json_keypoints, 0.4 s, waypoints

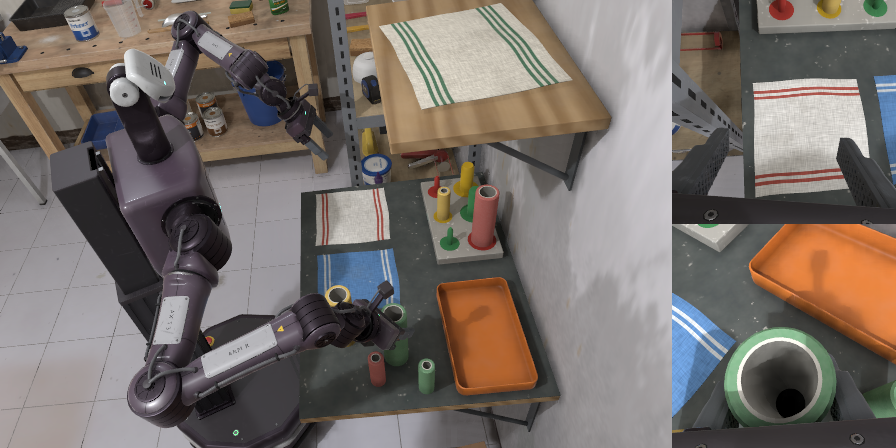R 393 -450 125, 64 21 -74, 31 -95 0, 54. L 463 83 224, 49 -28 -83, -50 -86 0, 85. Base. Camera 125 -1017 1114, 20 66 -72, 91 -40 -12
{"right": {"points": [316.7, -474.9, 214.1, 381.6, -415.0, 124.9, 404.3, -485.1, 124.8]}, "left": {"points": [404.5, 116.7, 323.2, 436.5, 37.8, 223.6, 489.2, 128.7, 223.9]}, "base": [0.0, 0.0, 0.000]}

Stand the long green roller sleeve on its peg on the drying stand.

{"right": {"points": [321.7, -463.7, 303.2, 387.8, -406.6, 214.2, 408.7, -471.1, 214.2]}, "left": {"points": [404.4, 116.8, 323.2, 436.3, 37.8, 223.7, 489.1, 128.7, 223.9]}}
